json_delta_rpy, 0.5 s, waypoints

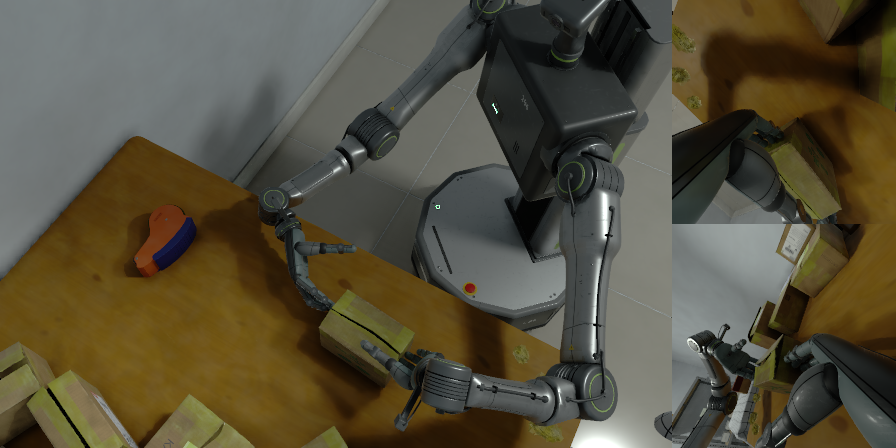R 633 272 858, -80 59 7, 56 79 -25, 114, tips 18 -13 147, 25 124 148, 5 124 149, -15 125 145, -33 123 122. L 594 485 890, 47 -75 -47, 49 -23 84, 114, tips 18 13 147, 25 -125 148, 4 -125 149, -15 -125 145, -33 -123 122. Camera 751 829 2127, -10 -48 -87, -97 25 -3

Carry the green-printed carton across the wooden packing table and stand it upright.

{"right": {"position": {"x": -5.6, "y": 6.6, "z": 7.6}, "thumb": {"thumb_x": -0.1, "thumb_y": 0.0, "thumb_z": 0.0}, "middle": {"middle_x": 0.3, "middle_y": 1.8, "middle_z": -0.2}}, "left": {"position": {"x": 4.7, "y": -6.5, "z": 8.1}, "rotation": {"roll": -0.2, "pitch": -0.1, "yaw": 0.1}, "grip": 0.94, "thumb": {"thumb_x": -0.1, "thumb_y": -0.3, "thumb_z": 0.1}, "index": {"index_x": 0.3, "index_y": 1.2, "index_z": 0.4}, "middle": {"middle_x": 0.8, "middle_y": 1.5, "middle_z": 0.2}}}
